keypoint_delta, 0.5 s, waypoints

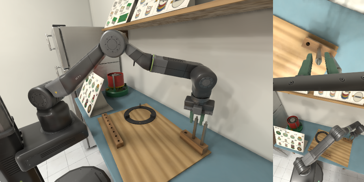R 266 369 488, 9 99 15, 85 0 -52, 29. Base. Camera 520, -2 39 92, 100 4 0

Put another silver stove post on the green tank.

R500500500519500489483500511 B500500500
